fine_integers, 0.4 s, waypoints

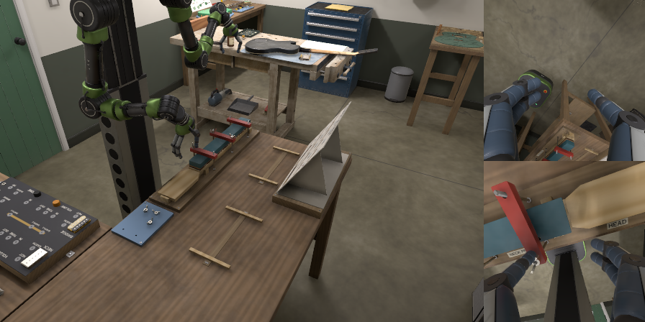R 340 -110 980, 0 0 -100, -20 -98 0, 83, tips 0 -52 145, 12 48 147, -12 48 146. L 78 701 1147, 0 0 -100, 87 50 0, 71, tips 0 45 145, 12 -43 146, -12 -44 146. Base. Camera 1129 -1088 1787, -39 72 -57, 88 48 2
34033,-10986,98038,-31221,3195,9,8291,0,-5206,14507,1152,4784,14669,-1151,4806,14637,7834,70075,114717,-15720,-27161,-14,7145,0,4507,14542,1151,-4315,14619,-1151,-4382,14627,0,0,0

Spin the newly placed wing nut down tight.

33352,-12028,98062,-31210,3294,45,7531,0,-4453,14502,1151,4705,14587,-1152,4874,14621,7776,70029,114752,-15714,-27152,-36,7142,0,4558,14489,1151,-4349,14620,-1151,-4344,14622,2,13,10
